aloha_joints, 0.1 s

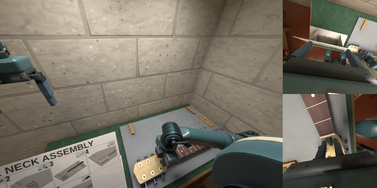R joints 22 56 -48 138 -126 98 -20, 274 -210 66, 1 2 -100, -100 8 -1, 25. L joints 122 42 -92 99 117 -106 60, 414 184 413, 0 0 -100, 0 -100 0, 110. Torso joints 409. Base. Head -22 32. Camera 112 -34 576, 79 -32 -53, -37 -93 0
[2.135, 0.739, -1.597, 1.724, 2.048, -1.848, 1.047, 1.00, 0.386, 0.981, -0.839, 2.408, -2.205, 1.714, -0.352, 0.23, 0.409, 0.000, 0.000, 0.000, -0.383, 0.560]

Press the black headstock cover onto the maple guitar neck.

[2.135, 0.739, -1.597, 1.724, 2.048, -1.848, 1.047, 1.00, 0.385, 0.981, -0.838, 2.409, -2.206, 1.714, -0.348, 0.29, 0.409, 0.000, 0.000, 0.000, -0.383, 0.560]
